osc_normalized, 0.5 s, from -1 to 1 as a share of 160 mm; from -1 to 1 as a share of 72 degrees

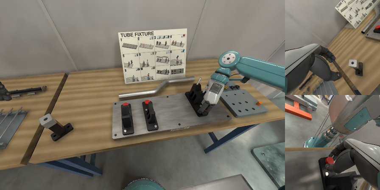R 393 -350 913, 0 0 -100, -68 73 0, 24, tips 16 27 125, 21 66 126, 4 65 125. L 397 360 1097, 0 0 -100, -98 17 0, 47, tips 15 -16 125, 24 -77 126, 6 -78 125. Base. Camera 155 -13 1336, 66 -11 -75, -17 -99 0

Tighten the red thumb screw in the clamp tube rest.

[0.000, 0.002, 0.002, -0.001, -0.003, -0.528, 0.91, 0.023, 0.191, -0.082, -0.004, -0.122, -0.048, 0.005, -0.062, -0.027, 0.000, 0.000, 0.000, 0.000, 0.000, 0.000, 0.02, 0.000, 0.000, 0.000, 0.000, 0.000, 0.000, 0.000, 0.000, 0.000, 0.000, 0.000, 0.000]
